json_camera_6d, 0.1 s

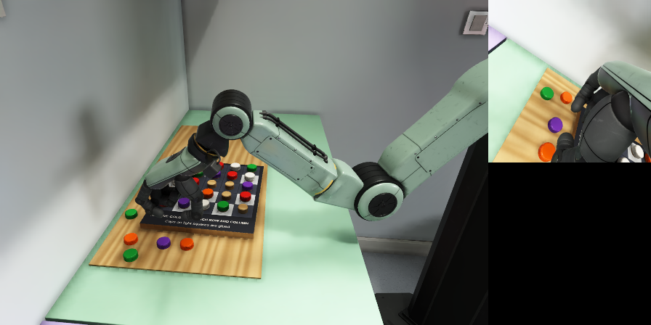R -148 116 689, -1 88 48, -98 -9 15, 22, tips 22 28 129, 23 84 130, 8 52 89, -13 49 79. Base. Camera 527, 1 -88 -48
{"arm": {"position": [-0.148, 0.116, 0.689], "rotation": [-0.173, 0.474, -0.863, -0.985, -0.089, 0.149], "gripper": 0.022, "thumb": [0.022, 0.028, 0.129], "index": [0.023, 0.084, 0.130], "middle": [0.008, 0.052, 0.089], "ring": [-0.013, 0.049, 0.079]}, "base": [0.000, 0.000, 0.000]}

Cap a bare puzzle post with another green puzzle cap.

{"arm": {"position": [-0.173, 0.120, 0.684], "rotation": [-0.254, 0.465, -0.848, -0.967, -0.128, 0.220], "gripper": 0.022, "thumb": [0.022, 0.028, 0.128], "index": [0.022, 0.084, 0.130], "middle": [0.008, 0.052, 0.089], "ring": [-0.013, 0.049, 0.079]}, "base": [0.000, 0.000, 0.000]}
